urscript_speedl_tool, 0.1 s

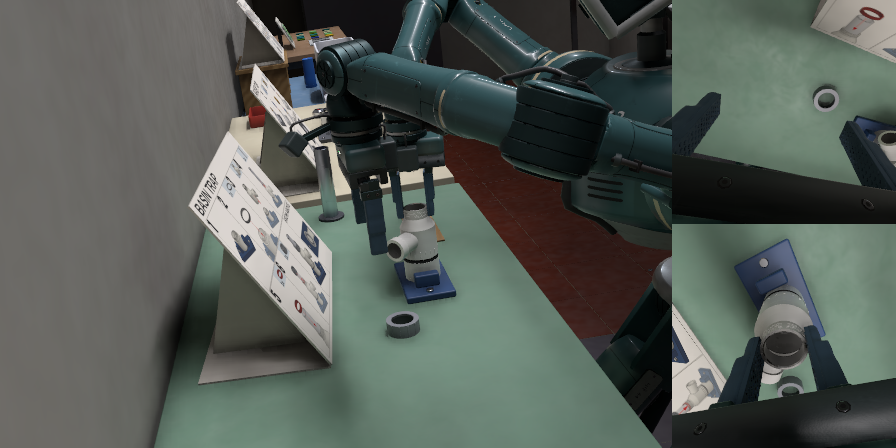R 66 436 1231, 0 100 0, 99 0 -13, 38. L -9 362 971, 0 100 0, -13 0 99, 110. Base. Camera 569, -5 34 94, 99 15 0

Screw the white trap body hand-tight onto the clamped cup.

speedl(in_tool([0.000, 0.000, 0.000, -0.04, 0.02, -0.32]), a=5) # right
rq_move(191) # right
speedl(in_tool([0.000, 0.000, 0.000, 0.00, 0.00, 0.00]), a=5) # left
rq_move(0) # left
set_base([0.000, 0.000, 0.00])
